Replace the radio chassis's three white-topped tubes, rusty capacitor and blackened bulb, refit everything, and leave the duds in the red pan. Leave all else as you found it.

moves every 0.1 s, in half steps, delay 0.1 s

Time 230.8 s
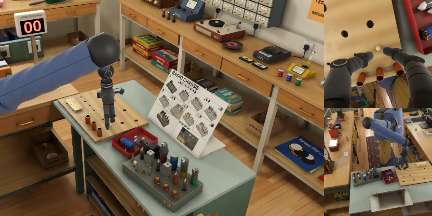C532 R449763638503600500524500403046t500478677i515521678m485572678e459630537

R502502496
R504508498500502500500
R504520498
R504530498
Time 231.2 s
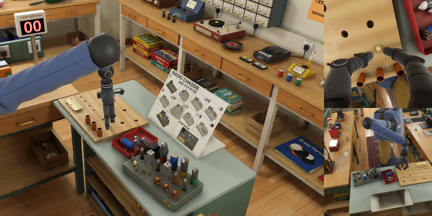C532 R449765638503600500523499403046t500478677i515521678m485572678e459631538

R502536496502500500500
R502536496
R502528496
R502518496
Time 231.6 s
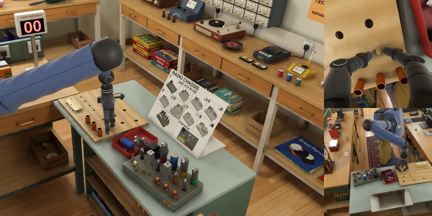C532 R449771638503600501523500403046t500478677i515521678m485572678e461635539

hold
R502504496
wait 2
Ri500491497
Rt500510498
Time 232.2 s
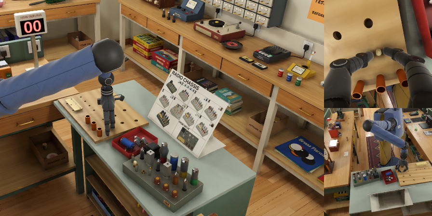C532 R449772638503600501523500403046t500478677i515520678m485572678e462635539

Rt500512496i500491497
Ri500491496
Ri500492496
hold
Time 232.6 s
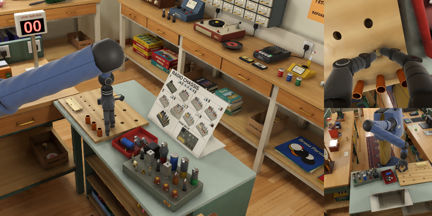C532 R449772638503600501523500403034t500486674i515513675m485572678e462635539

hold
Ri500493497
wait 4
R502500496
hold
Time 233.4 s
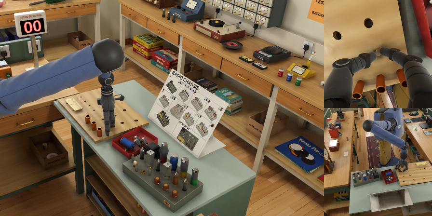C532 R449772638503600501523500403034t500486674i515512675m485572678e462635539

hold
hold
R502494496
R502484496
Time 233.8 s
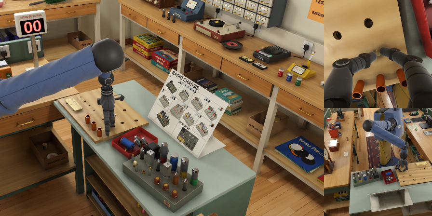C532 R449772638503600501523500403034t500486674i515512675m485572678e462635539

R505474488
R511468477e484470497
R523464453500502500500e473452478
R532464434500504500500e473452456
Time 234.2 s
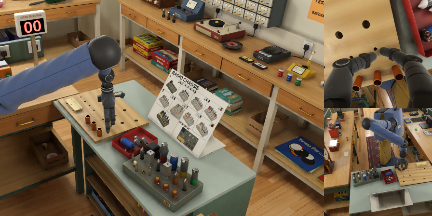C532 R451765633504600501522500403034t500486674i515512675m485572678e458628532

R539464420500506500500e473460442
R545466413500506500500e472462438
R550468409500506500500e468464438
R550470407500506500500e464464440
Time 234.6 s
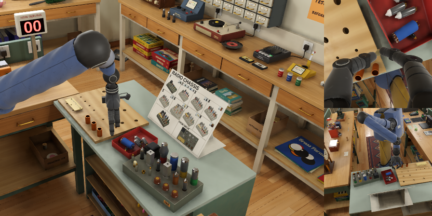C532 R460757615504600502518501402034t500486674i515512675m485572678e450619514

R548472405
R548472405498504500500
R550476405498506500500
R552480409500506500500
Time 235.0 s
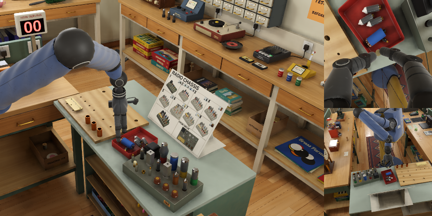C532 R471750595504600502514502401034t500486674i515512675m485572678e440612497

R550482407500506500500
R550482401498506500500
R548486399498506500500
R546492401500506498500
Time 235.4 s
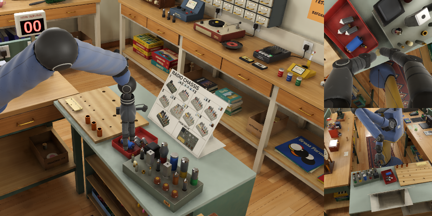C532 R481746574504600502510502401034t500486674i515512675m485572678e431608484

R548500403500506498500
R550506403498506500500
R546520409498506500500
R543534414500506498500
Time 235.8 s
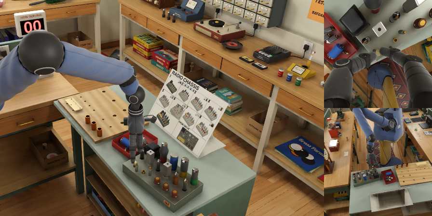C532 R491747553504600502506502400034t500486674i515512675m485572678e425608475

R532542438500504498500
R518542465
R509532487
hold
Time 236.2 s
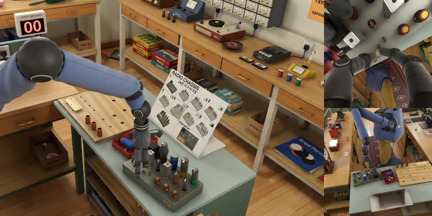C532 R496755545505600502504502400034t500486674i515512675m485572678e426611473

hold
hold
hold
R502506498
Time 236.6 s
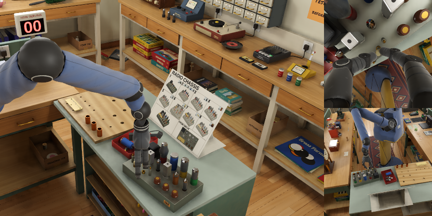C532 R496755545505600502504502400034t500486674i515512675m485572678e426611473

hold
R502506498
hold
R500504498
hold
